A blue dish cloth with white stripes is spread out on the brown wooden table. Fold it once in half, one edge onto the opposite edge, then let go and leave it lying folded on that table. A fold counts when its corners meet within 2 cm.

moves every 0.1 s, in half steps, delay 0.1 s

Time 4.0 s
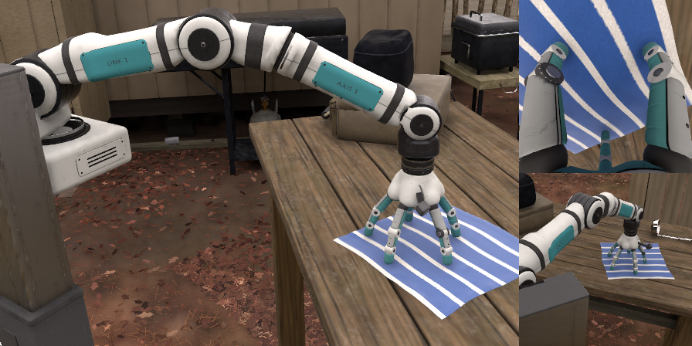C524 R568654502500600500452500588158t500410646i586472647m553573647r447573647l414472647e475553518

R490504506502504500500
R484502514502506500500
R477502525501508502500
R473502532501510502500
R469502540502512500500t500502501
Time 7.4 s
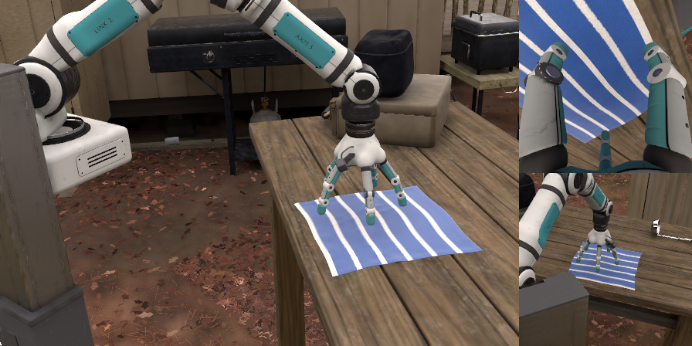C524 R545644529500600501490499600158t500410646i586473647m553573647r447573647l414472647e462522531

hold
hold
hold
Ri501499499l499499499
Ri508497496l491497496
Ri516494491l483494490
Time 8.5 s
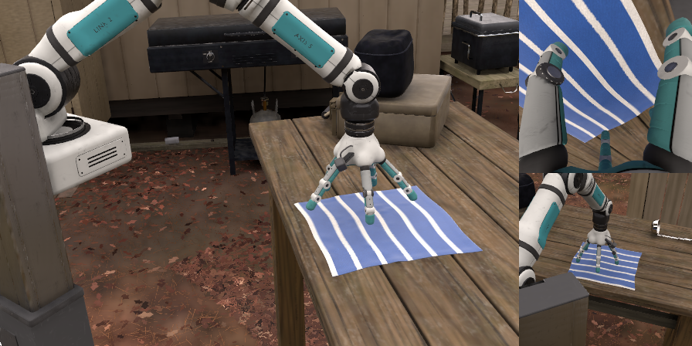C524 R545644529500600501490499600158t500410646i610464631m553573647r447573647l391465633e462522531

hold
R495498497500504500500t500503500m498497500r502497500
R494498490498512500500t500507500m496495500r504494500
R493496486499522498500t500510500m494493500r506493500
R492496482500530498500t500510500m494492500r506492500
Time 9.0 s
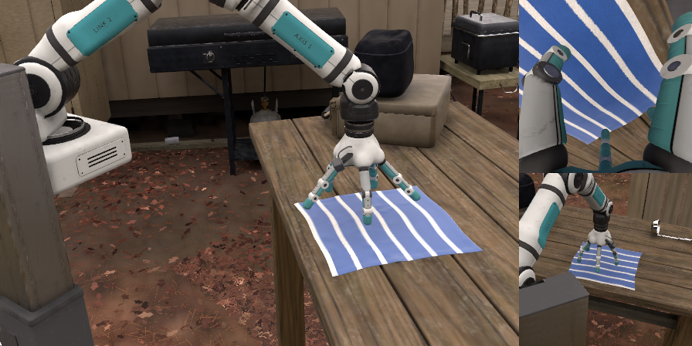C524 R545644528500600500496500600153t500415647i613463629m550568647r450568647l387463629e462521530

R489496477500536500500t500509500m494492500r506492500
R489496472500542500500t500507500m494491500r506492500
R487496470500548500500t500505500m494491500r506491500
R488494468500552500500t500505500m494491500r506491500
R488494466500556500500t500506500m494491500r506491500
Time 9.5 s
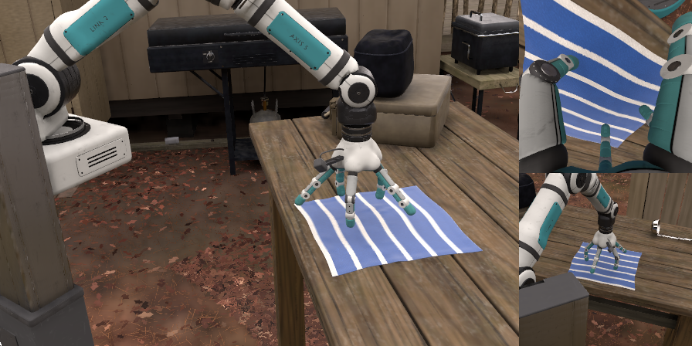C524 R542644521500600500535500594122t500428647i613463629m540555647r460555647l387463629e461520527

R487494462500562500500t500507500m493491500r507491500
R486494459500564500500t500508500m493491500r507491500
R486492457500566500500t500508500m493491500r507491500
R486492459500570500500t500509500m493491500r507491500
R484492457500572500500t500508500m493491500r507491500
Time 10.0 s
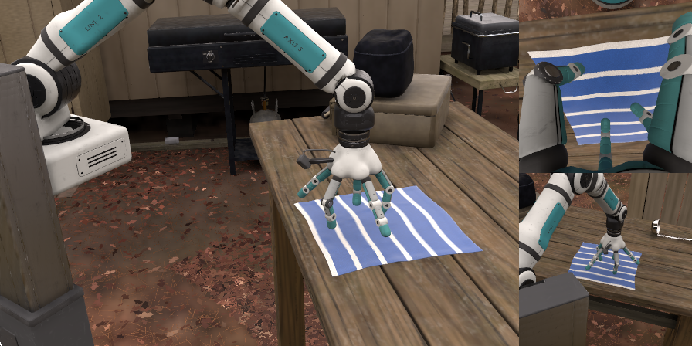C524 R539642510500600500582500557092t500440647i613463629m530541647r470542647l387463629e459518523

R484492457500572500500t500508500m493490500r507490500
R485492455500572500500t500509500m493490500r507490500
R485494455500574500500t500510500m493490500r507490500
R485494455500574500500t500511500m497495500r503495500
R484496457500572500500t500511500m498496500r502496500
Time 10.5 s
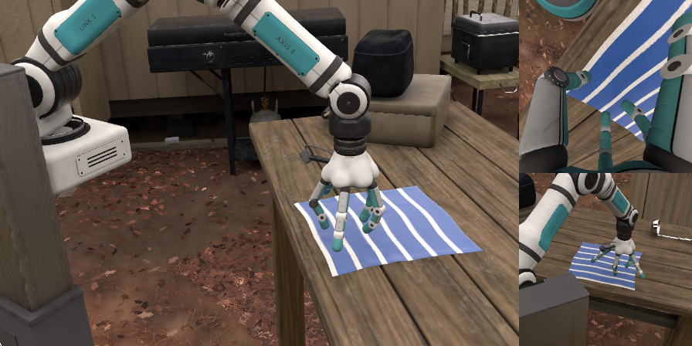C524 R536641498500600500600500491059t500455647i613463629m520527647r480527647l387463629e457516517

R484498457500570500500t500511500
R486502459500568500500t500503499m497497499r503497499
R487504462500566500500t500510496i496501503m493492496r507491496l502501502
R487508464498562500500t500503500i500499500m500500499r500500499l500500499
R488512466498558500500t500504499i500500501m499498499r501498499l501500500
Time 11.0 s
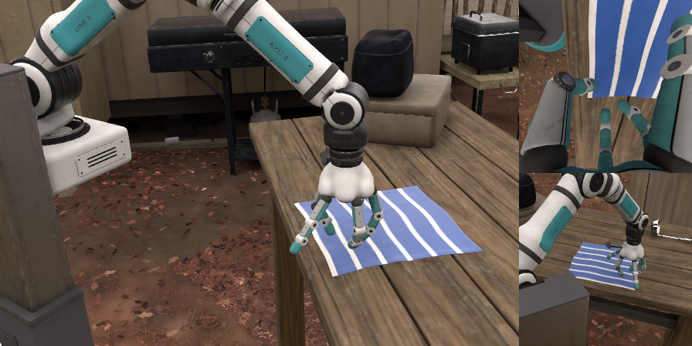C524 R532642486500600500570500428038t500470645i611464630m515521645r485521645l388464630e455517511

R490516473500554500500t500508497i496502504m497495497r503495497l503501503
R491518477500550500500t500500501i501500499m502503501r498503501l499499499
R492518482500544500500
R495518486500538500500i503499497
R496516491500532500500
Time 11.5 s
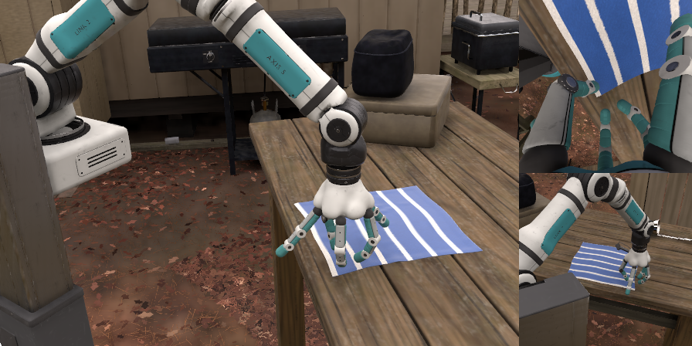C524 R530647480500600500534500406042t500470646i612464630m517523646r483523646l390464632e456519508

R495514495500526500500l498500498
R497508497498518500500
hold
R498498501l495498495
hold
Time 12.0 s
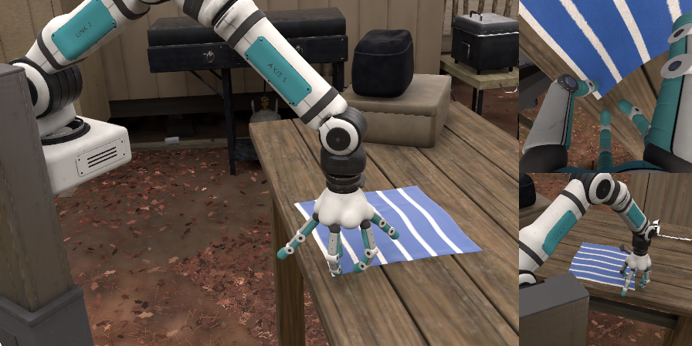C524 R530650479500600499518499402045t500469647i613463629m518525646r482525646l392465634e457521507

hold
R499510506500492500500l498499498
R498522510502484499500l498500498
R498524508
R498516501500496500500
R498508500l495498495
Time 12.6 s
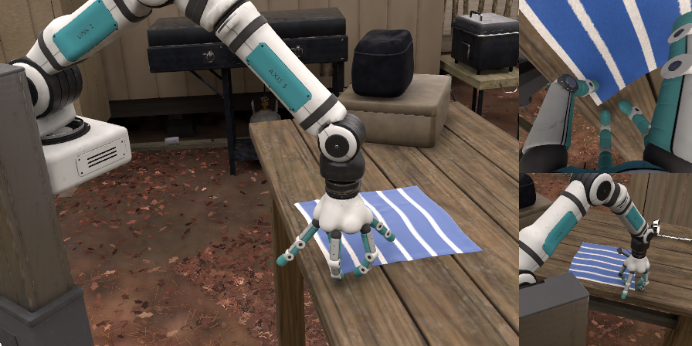C524 R530654480500600500525500403045t500469647i613463629m518525646r482525646l392465634e458523507

hold
Rt500499501
Rr500501501
R498506501t500500501m500500501r500500501
Rt500504501m498497501r502497501
Rr503497500
Rt500505500m497496500r504496500
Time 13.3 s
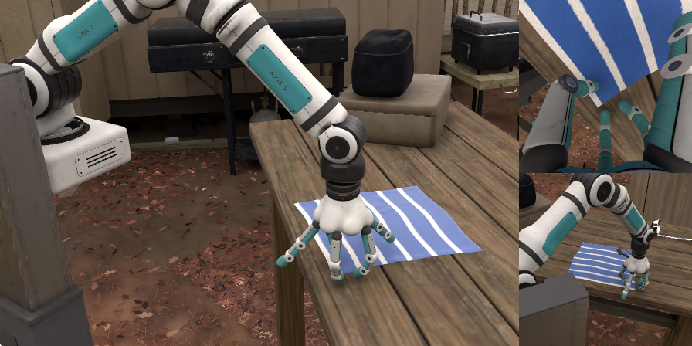C524 R530654480500600500525500403044t500471647i613463629m518524647r482524647l391465633e459523506

R496508501t500506500m496495500r504496500
Rt500505500m497495500r503496500
Rt500505500m497495500r503496500
Rt500505500m497495500r503496500
Rt500504500m497495500r503496500
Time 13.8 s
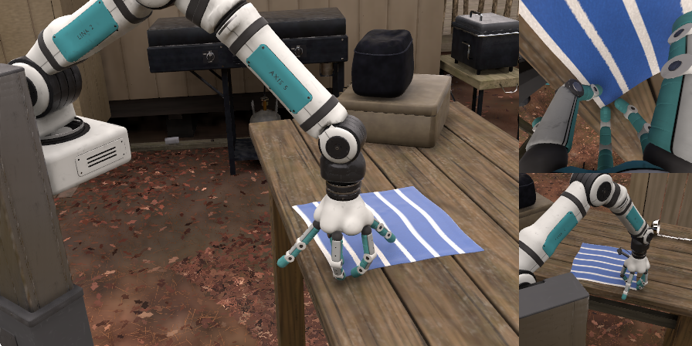C524 R530654480501600500525500403028t500479646i613463629m514519647r487518647l391465633e459523506

Rt500504501m497496500r503496500
Rt500504501m496496500r503496500
Rt500504500m496496500r503496500
Rt500505500m497495500r503496500
Rt500504500m497495500r503496500
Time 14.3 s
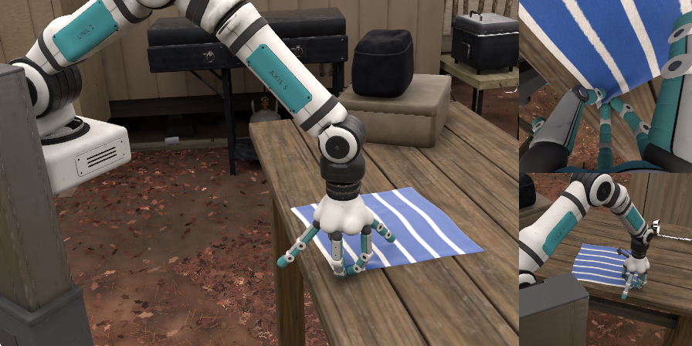C524 R530654480501600500526500403012t500488646i613463629m508512647r491512647l391465633e459523507

Rt500504501m497495500r503496500
Rt500504501m497496500r503496500
Rt500505500m496495502r504496500
Rt500501499m495494501r505494501
Rr506493501
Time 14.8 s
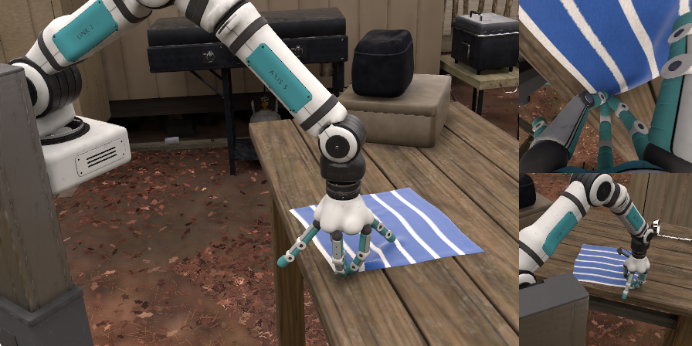C524 R531653480501600500526499403002t500493648i613463629m506508649r493509648l391465633e459523507

Rt500502498m499498498r507493498
Rr506494497
Rt500509495i499500501m493494496r506493495
Rt500519488i495502504m485485490r512485489l499500499
Rt500528480i494502505m480478482r517478481l502501502
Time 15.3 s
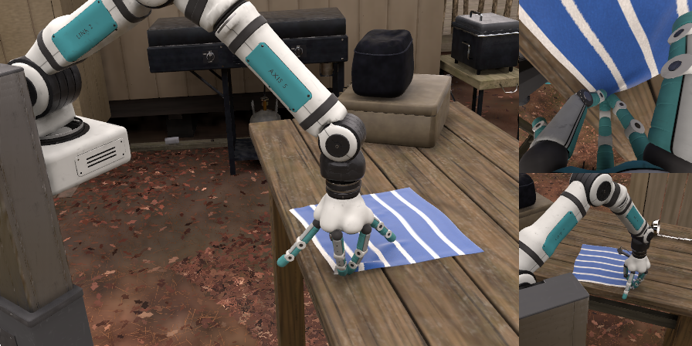C524 R530653479501600499526499403000t500490648i612463629m506504650r496505650l391465633e458523507

Rt500530478i494502505m480476479r518476479l504502504
Rt500529478i494502505l505502504
Ri494502505l505501503
Ri494502504l504501503
Ri494502504l505501503
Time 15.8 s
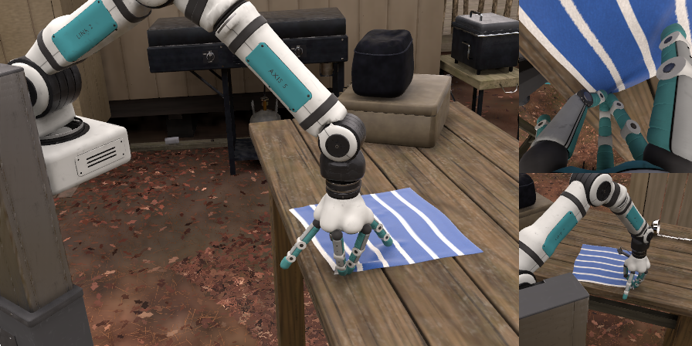C524 R530653480501600499525499403000t500491648i604466637m506503650r495505650l398467638e458523507

R494510507i493502504l505502503
R493492511i493502504l503501502
R492468515500500502500i493502504l503501502
R493446521496500501500i494502503l503501502
R490436531494500499500i495502503l502501501
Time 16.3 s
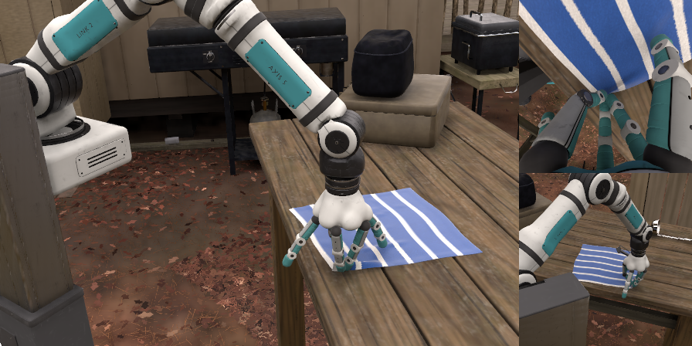C524 R530649482500600499525499403000t500491648i593470643m506503650r495505650l404469642e456518509

R486436546492500498500
R481438559492500498500l501500500
R476446577492500498500i499500500l502500501
R473458588490500498500l502501501
R471474598490500499500l502501501
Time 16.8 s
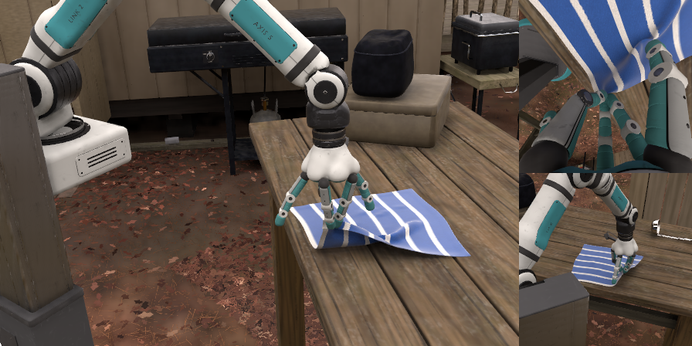C524 R526634495502600492525492404000t500491648i589471645m506503650r495505650l406469643e448507518

R470490602490500499500
R470510600490500498500l502500501
R472526594492500498500
R475542582492498498500
R476552570492498498500
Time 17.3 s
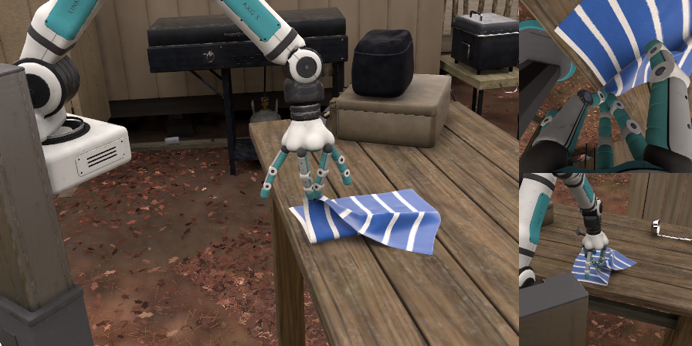C524 R519634521504598483525482405000t500491647i589471645m506503650r495505650l409470645e443501532

R482556555494500499500
R486554540495500497500
R490546524497500497500
R492534515498500500500
R496518507498500500500
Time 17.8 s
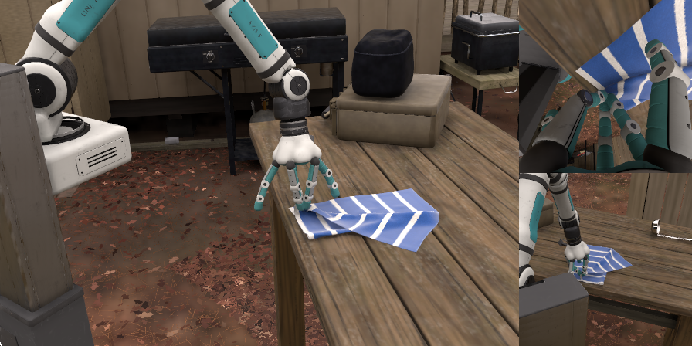C524 R515648535506597476525476406000t500491647i589471645m506503650r495505650l409470645e449507541

hold
hold
hold
hold
hold
R500498498
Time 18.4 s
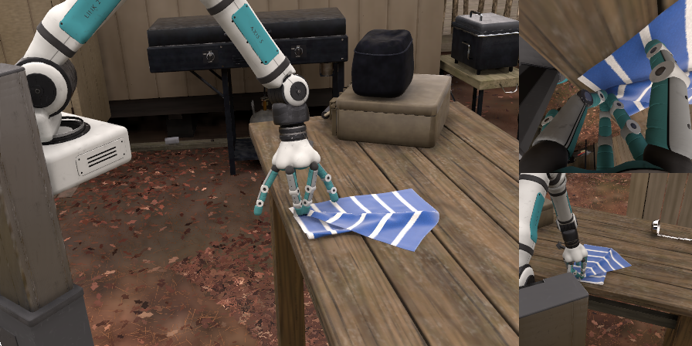C524 R515651536506597476525475407000t500491647i589471645m506503650r495505650l409470645e450508542

hold
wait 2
Rt500525481i503499499m482480482r515480482l498500499
R496498499499498498500t500507492i511497494m493496492r504496494l489497494
Rt500485499i517494490m507515497r491513497l487496492
R498496500t500482500m512520498r487519498l483494487
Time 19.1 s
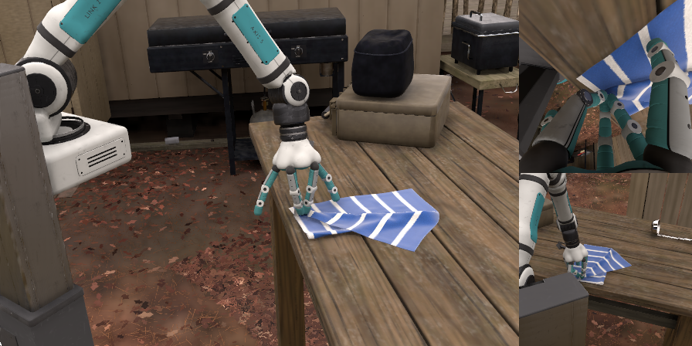C524 R515651536507597475526474407000t500491645i595469642m506504649r495506648l403468642e450508542

Rt500477502i512496491m512520500r487520499l488496490
R498496501t500488501i508498493m508513500r492513500l491497492
R498494501t500495500i506498494m503506499r496505500
R498490501500502500500r499501500
R500476500502506500500m501500500l499500499
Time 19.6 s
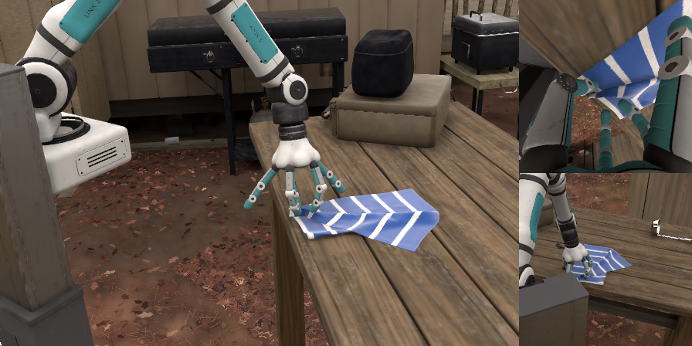C524 R515650536507597475526474407046t500469647i611464631m518525647r482525646l388463630e450508542

R504462499504512501500
R518450488506520501500
R536446474508526500500
R557454457510530501500
R571466442510534501500
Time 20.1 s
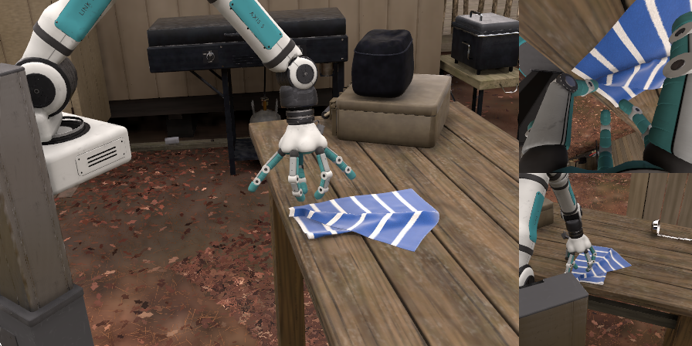C524 R519640534503598478512478403046t500469646i612463629m519525647r482525646l387463629e447505539

R581480434510538501500
R586492429511540499500
R587506427511540499500
R584516429511538497500
R577524433510536494500
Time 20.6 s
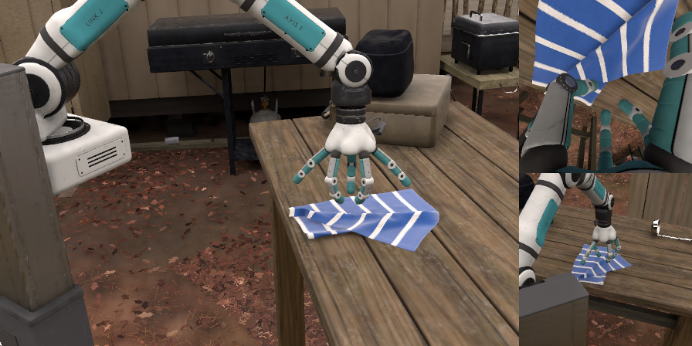C524 R541636517497599489477488403046t500469646i612463629m519525647r482525646l387463629e459517528

R570532437510534494500
R559538447508532494500
R548542459505528495500
R534540472505522495500
R521534481503516495500
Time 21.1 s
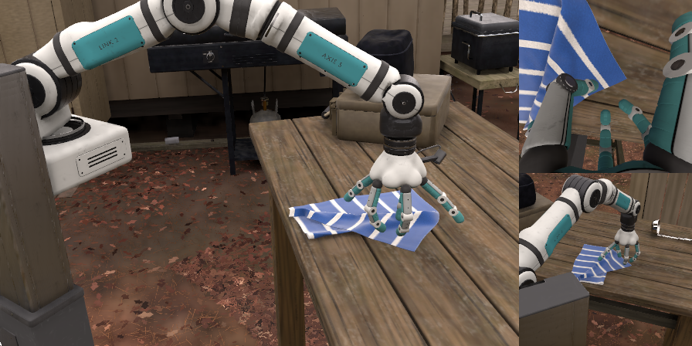C524 R561647500498600499446498416046t500469646i612463629m519525647r482525646l387463629e471542517

R509516490501508496500
R500502498
hold
hold
hold
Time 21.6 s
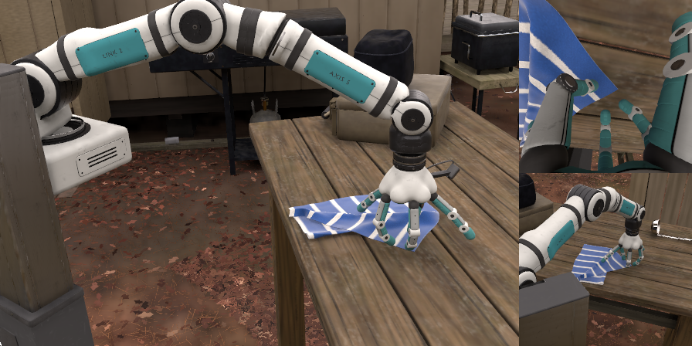C524 R563650499500600500442500419046t500469646i612463629m519525647r482525646l387463629e472544516

hold
R498508501
R499518504500498500500
R497520503
R498514501
hold
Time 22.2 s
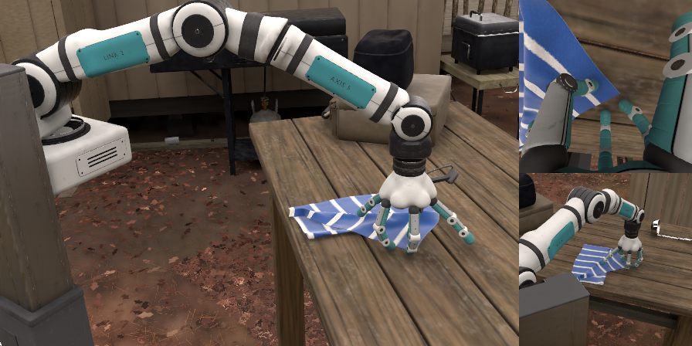C524 R563654499500600500443500418046t500469646i612463629m519525647r482525646l387463629e473547516

R496506499
Rt500500501
hold
Rm499499500r501499500
Rt500503500m497497500r503497500
Rt500504500
Rm497496500r503496500
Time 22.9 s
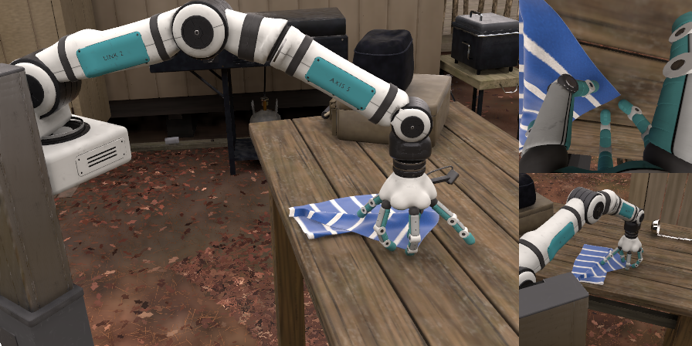C524 R564654499500600500443500418043t500471646i612463629m518524646r483524646l387463629e473547516

Rt500503500m497496500r502497500
Rt500503501r502497500
Rt500503501m497496500r503497500
Rt500503501m497496500r502497500
Rt500504500m497496500r503496500
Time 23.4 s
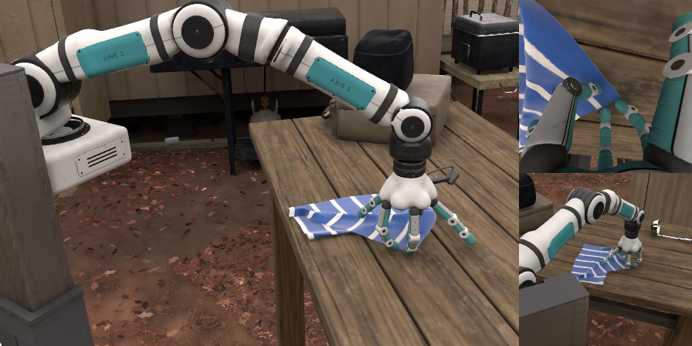C524 R564654499500600500443500418031t500477646i612463629m514519646r486519646l387463629e473547516

Rt500504500m497496500
Rt500504500m497496500r503496500
Rt500503501m497496500r503496500
Rt500503501m497496500
Rt500503501m497496500r503496500
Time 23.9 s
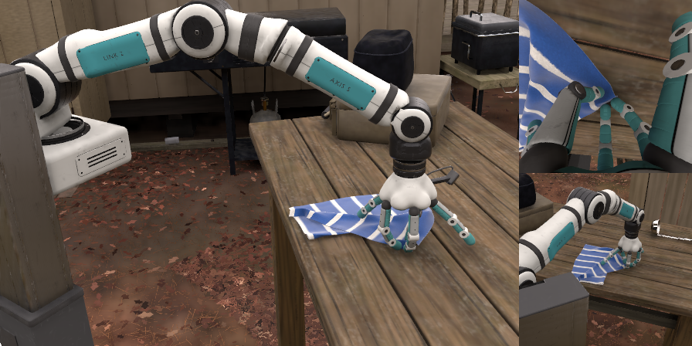C524 R563654499500600500443500418017t500484646i612463629m510513646r490514646l387463629e473547516

Rt500504500m497496500r503496500
Rt500504500m497496500r503496500
Rt500504501m497496500r503496500
Rt500504501m497496501r503496500
Rt500504500m496495502r504496500
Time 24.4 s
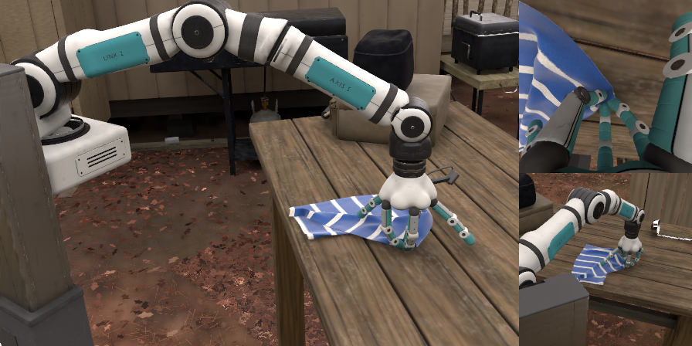C524 R563654499500600500443500418004t500490646i612463629m506508647r493509647l387463629e473547516

Rt500506500m495494501r505494502
R495510503t500505499m497496500r506494500
Rt500503498m499499498r507494498
Rt500511494i500500501m493493496r507493496l500500501
Rt500523487i498501502m487485490r513486490l503501503
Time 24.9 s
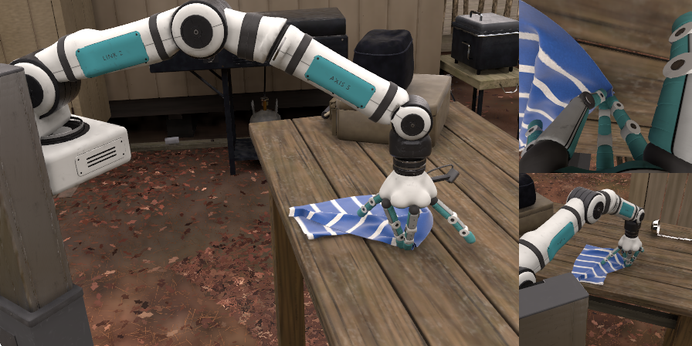C524 R563653499500600499443499418001t500489650i612463629m505505650r494504650l387463629e473547516

Rt500532478i494502505m482477482r519478481l506502505
Rt500534475i494502505m480475479r520476479l506502505
Ri494502505l506502505
Ri494502505l506502505
Ri494502505l506502504
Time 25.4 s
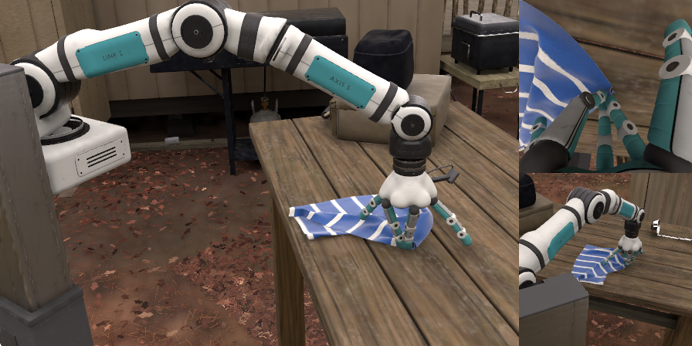C524 R563653499500600499443499418000t500491649i607465634m505503650r495504650l394465634e473547516

Ri494502504l506502504
Ri494502504l506502504
R497510503i494502504l507502504
R498492508500496500500i493502504l507502504
R498472514500490502500i494502504l507502504
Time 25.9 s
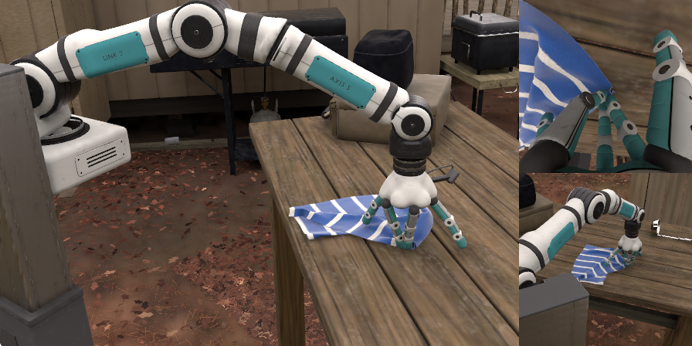C524 R563653499500600499443499418000t500491649i598468641m505503650r495504650l403468641e473547516

R503452521498482501500i495502502l506502503
R507442531495478503500
R509444544493476504500i498501501
R516446558493472502500i498501501
R518454573491468502500
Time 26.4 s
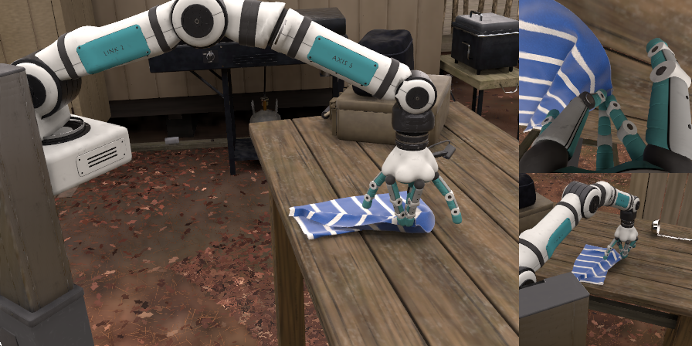C524 R565642506498600496457495410000t500491649i591471644m505503650r494504650l411471645e472543521

R520464584491466504500
R522480590489466503500
R524492593489466501500
R524506593490466499500
R521518588490466499500
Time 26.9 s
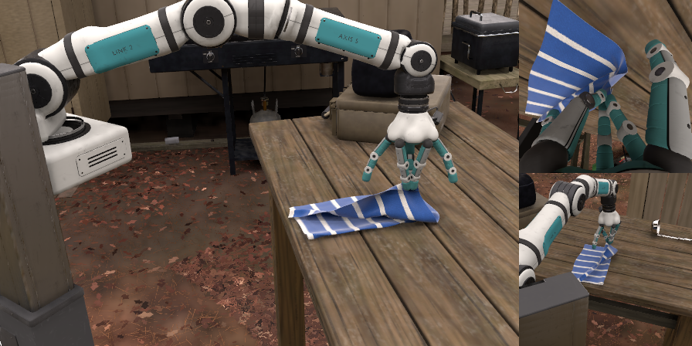C524 R572634528498599486487486402000t500491649i589471645m504503650r494504650l411471645e474547534

R519532579492468498500
R516542568493470496500
R511546552493474494500
R508544539494478492500
R506538526495482495500
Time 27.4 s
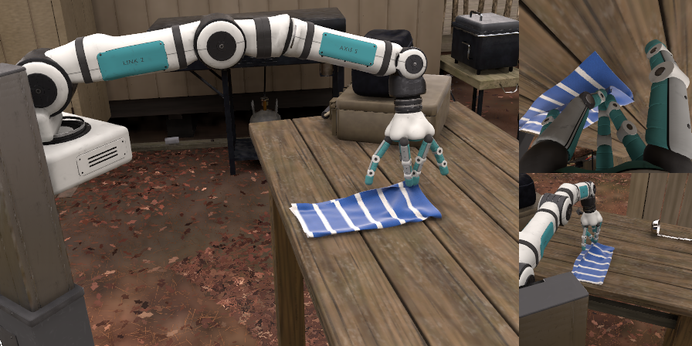C524 R578645549506597478517477404000t500490649i589471645m504503649r493503650l411471645e476561547

R500532516497486497500
R500516506
R498502501
hold
hold
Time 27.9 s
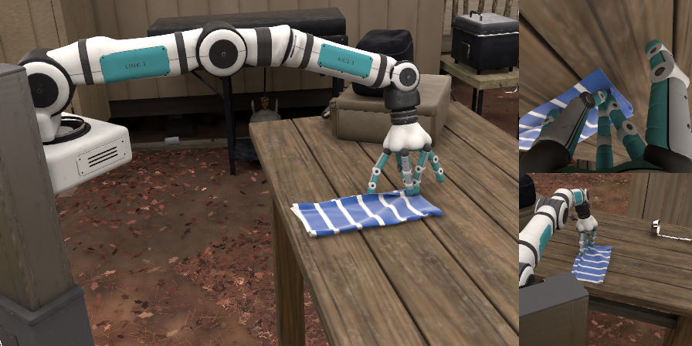C524 R579651552510597476524474406000t500490649i589471645m504503649r493503650l411471645e476564549

hold
hold
hold
R494496500
hold
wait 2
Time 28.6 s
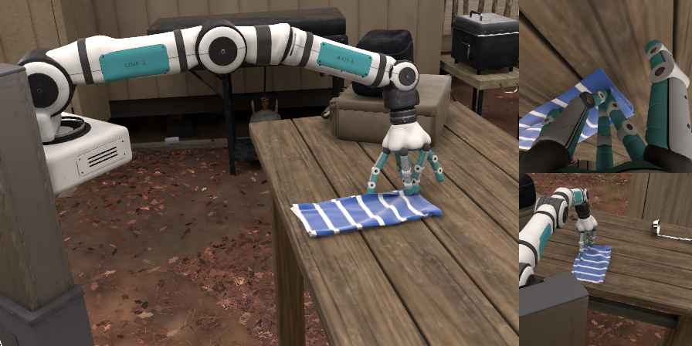C524 R579651553510597476524474406000t500490649i589471645m504503649r493503650l411471645e476563549

R498498500498498500500t500533475m483478482
Rt500521484i506498497m489486489r513488490l494498497
R496498501502498500500t500499494i516495491m502505496r500505495l487496492
R496498499506500501500t500482498i515495491m512518499r490519497l480494487
R497498497512500501500t500481499i515495490m515523496r489522498l486496491
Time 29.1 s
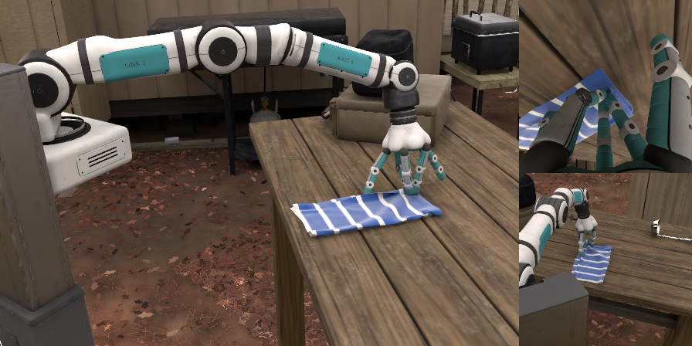C524 R579651553510597477525475407002t500488646i599468640m505504649r493504648l403468640e476563549

R497498497518500503500t500481500i511496491r490519499l491497493
R496498499520500503500t500492500i508497493m507511499l494498495
R496498501520498503500t500498500m502504500r497504500
R495500505520498503500
R494500509519500505500
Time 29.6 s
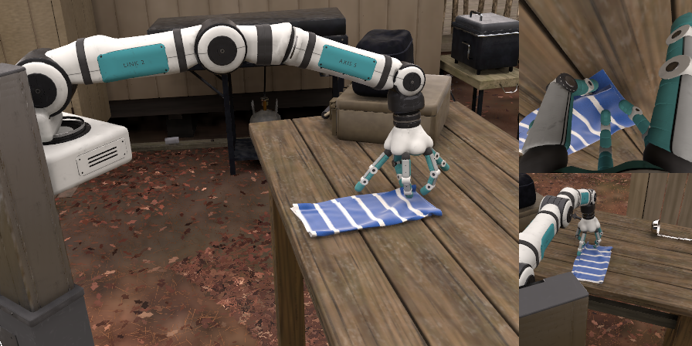C524 R579651553507599493526491404047t500468647i612463629m518525646r482525646l388464630e476562545

R489498520517500506500
R484496529515498506500
R485494535509498504500
R485494533503500503500
R485496533
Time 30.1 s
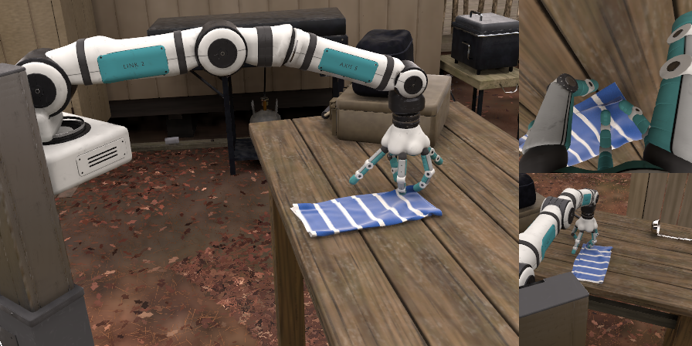C524 R576651561503600505527504404047t500469647i613463629m518526646r482526647l387464629e477563544

R488500530500500502500
R490504524
R491506520
R492506515
R494506509
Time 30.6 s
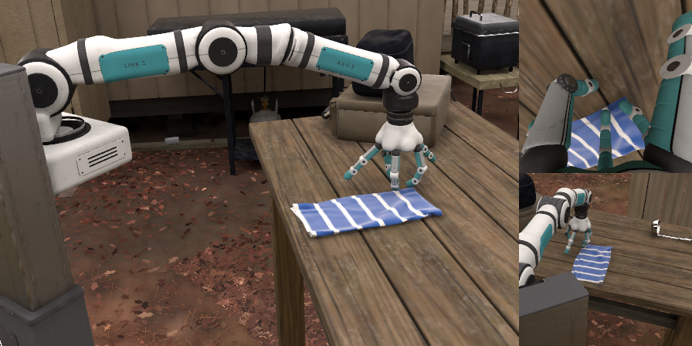C524 R574653568501600505527504404047t500469647i613463629m518526646r482526647l387464629e476563548

R495504503
hold
Rr500499500
hold
R496496499
R496480499
R492460500501502502500
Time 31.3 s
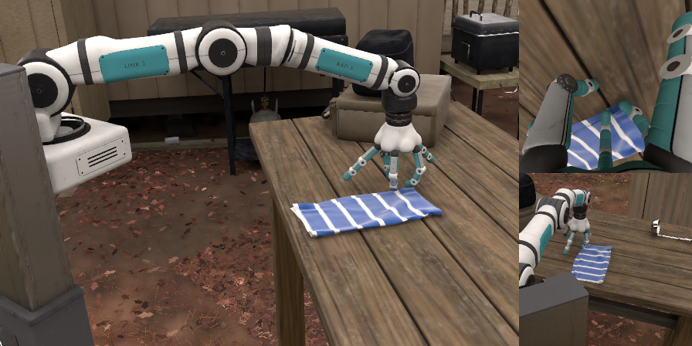C524 R574653568501600505527504404046t500469647i613463629m518526646r482525646l387464629e476563548

R484438500499502504500
R475426502497500503500
R464418505496500501500
R453420505
R447426505496500499500
